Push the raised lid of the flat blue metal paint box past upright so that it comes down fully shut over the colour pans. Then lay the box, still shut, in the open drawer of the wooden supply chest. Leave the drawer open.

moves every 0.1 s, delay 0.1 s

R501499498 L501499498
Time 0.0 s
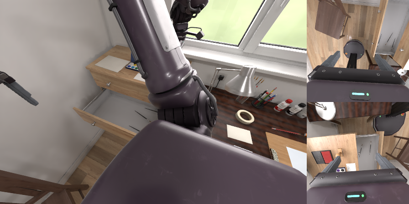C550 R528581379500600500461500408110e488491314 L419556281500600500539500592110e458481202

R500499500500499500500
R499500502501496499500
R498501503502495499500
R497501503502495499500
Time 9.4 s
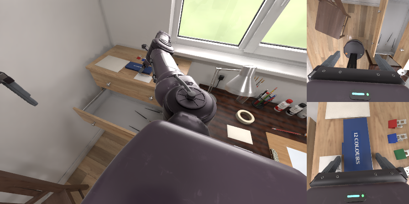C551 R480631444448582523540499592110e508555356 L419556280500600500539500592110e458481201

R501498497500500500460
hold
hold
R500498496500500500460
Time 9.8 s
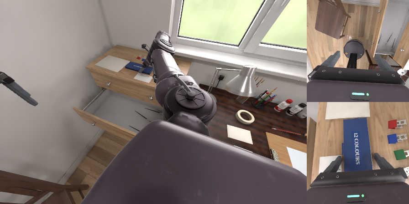C551 R480630444448582523540499592096e509555357 L419556280500600500539500592110e458481201

R500498496501500500460
R500498496501500500490
R500498496500500500490
R500499496500500500490
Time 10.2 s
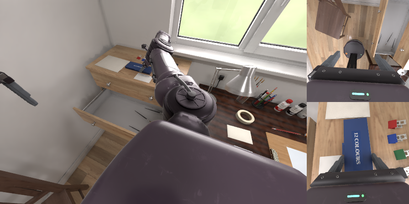C551 R480630444448582524540499592085e508554356 L419556280500600500539500592110e458481201

hold
R501498497
hold
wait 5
R500498495
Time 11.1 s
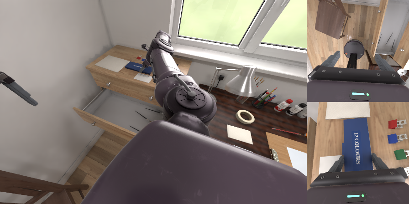C551 R480630444448582523540499592085e508555356 L419556280500600500539500592110e458481201

hold
R500498496
hold
hold
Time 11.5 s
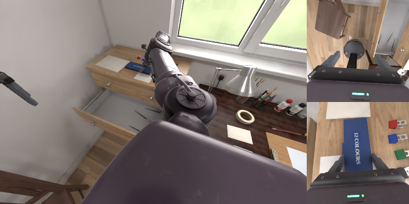C551 R480630444448582524540499592085e507554356 L419556280500600500539500592110e458481201

R500488493
R497477490
R490473486
R486476482
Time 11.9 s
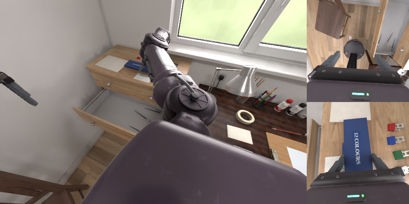C551 R479625441448582524540499592085e502550355 L419556280500600500539500592110e458481201

R478483478
R471492474
R464497470
R458498467
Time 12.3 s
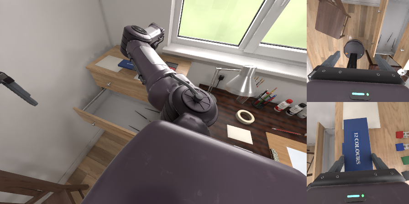C551 R468619432448582524540499592085e486542349 L419556280500600500539500592110e458481201

R456497466e463490472
R456497465
R457498465
R457498466
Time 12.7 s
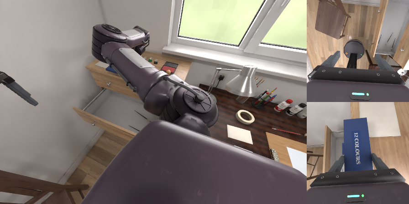C551 R449619418448582524540499592085e469537336 L419556280500600500539500592110e458481201

R456498466
R456499466
R457504466
R460512468500500501500
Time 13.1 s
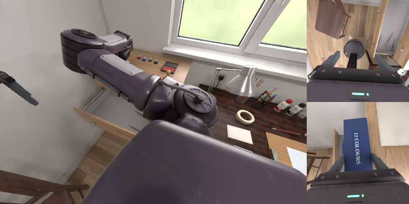C550 R429619404448582524540499592085e457535320 L419556280500600500539500592110e459481201

R468527473
R478540480e493519492
R488548487
R495551493
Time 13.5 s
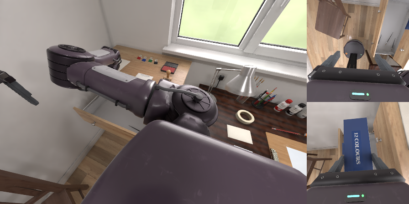C550 R416634394448582523540499592085e452540311 L419556281500600500539500592110e459481202

R499552495
R499552495
R499548495
R500541496
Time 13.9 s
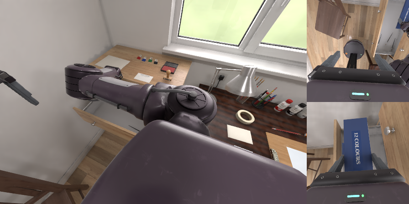C550 R415658391448582523540500592085e452554313 L419556281500600500539500592110e459481201

R501523497
hold
R501498499
hold
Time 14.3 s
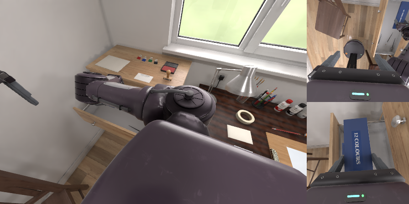C550 R415667391448582523540499592085e454562314 L419556280500600500539500592110e459481201

hold
R501501499 L501503498
R501507499e502509503 L501509498e498510503
R501514498e501516503 L501515499e498519503
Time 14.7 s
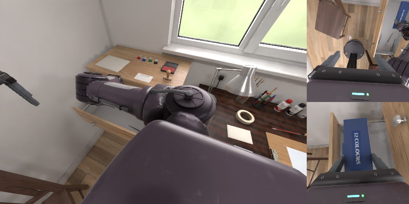C550 R415667391448582523540499592085e454562315 L419557280500600500539500592110e459481202

R500519498e501522502 L500521498e498523504
R499523499e502526503 L500525498e497523504
R500523499e502526503 L501524498e497523504
R501519499e501523502 L501521498e498522503
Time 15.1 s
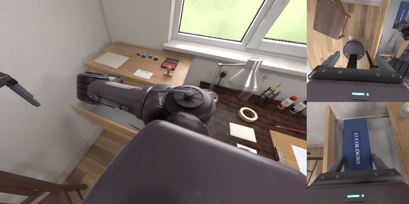C550 R415669391448582523540499592085e454561316 L419558281500600500539500592110e458480202

R501517499e501522501 L501519498e498522503
R501518498e501522501 L501519498e498522503
R501519498e501522502 L501519498e498522503
R501518499e501522502 L501519498e498522503
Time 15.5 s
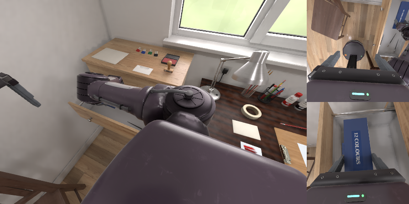C550 R415668391448582523540499592085e454561316 L419558281500600500539500592110e458480202

R500518499e501523502 L501520498e498522503
R500518498e501522501 L501519498e498522503
R501518498e501522501 L501520498e498522503
R501518499e501522502 L501519498e498522503
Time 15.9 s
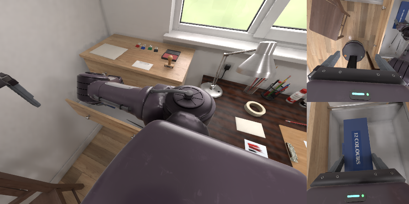C550 R415668391448582523540499592085e454562316 L419558280500600500539500592110e458481202

R501517499e501522502 L501519498e499522503
R501514499e500519501 L501515499e500522503
R500508499e500514500 L501510499e500517503
R500502499
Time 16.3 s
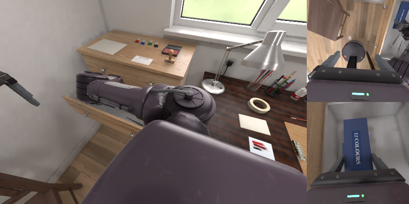C550 R415667391448582523540499592085e454561315 L419557281500600500539500592110e458480202

hold
hold
hold
L500500498
R500502499
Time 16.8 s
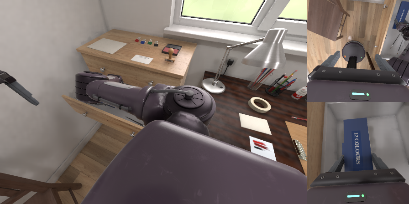C550 R415667391448582523540499592085e454561315 L419556281500600500539500592110e458481202

R501513499e503518499
R501525499e507528502
R501532498
R500530500e512529506
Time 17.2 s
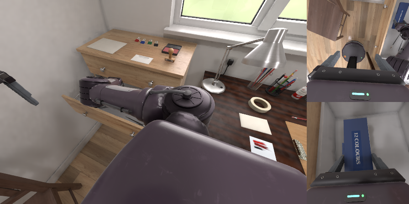C550 R415673391448582523540499592085e455567315 L419556281500600500539500592110e459481202

R501525499e511527503
R501518498
R501512498
R501510499
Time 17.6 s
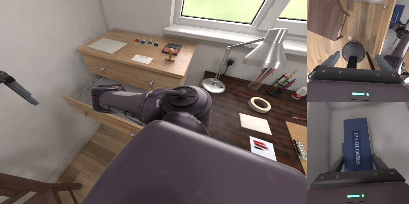C550 R415685391448582523540499592085e459577317 L419556281500600500539500592110e459481202

R501510499
R501509499
R501504499
hold
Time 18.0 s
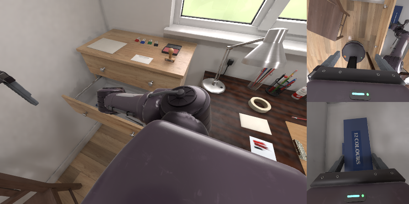C550 R415690391447582523540499592085e462581318 L419556281500600500539500592110e458481202

hold
R501501499500500500525
hold
hold
hold
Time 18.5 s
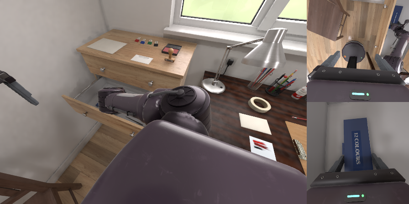C550 R414690391447582523540499592085e462581319 L419556281500600500539500592110e458481202

hold
hold
R501498498
hold
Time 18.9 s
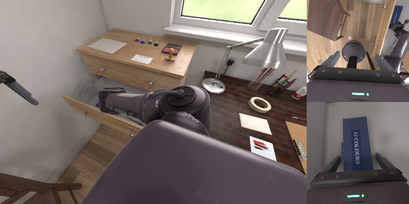C550 R415690391448582523540499592110e462582319 L419556281500600500539500592110e458481202

hold
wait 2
R501499499
R501499500
R501499501
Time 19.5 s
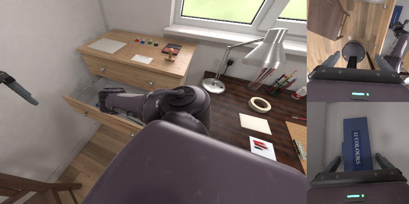C550 R415690391447582523540499592110e462582319 L419556281500600500539500592110e458481202

hold
hold
hold
R501488498
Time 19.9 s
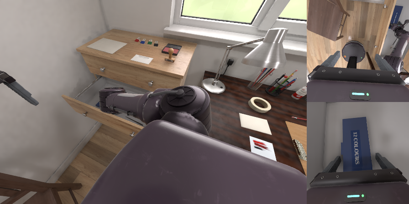C550 R415691392447582523540499592110e463582319 L419556281500600500539500592110e458481202

R503477497
R503469498
R503467497
R503466498
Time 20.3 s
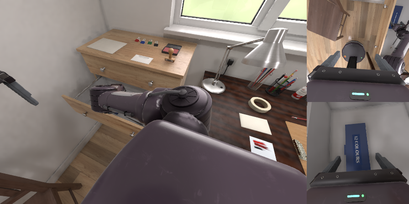C550 R416681391447582523540499592110e458576316 L419556281500600500539500592110e458481202

R503464498
R502459499
R501453498
R501450498
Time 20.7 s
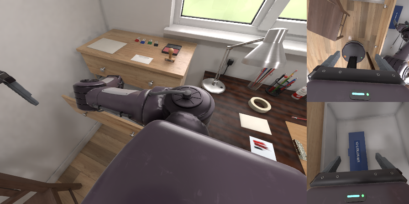C550 R417667391447582523540499592110e452566311 L419556281500600500539500592110e458481202

R501449499e493471493
R502450499
R502452499
R501460498
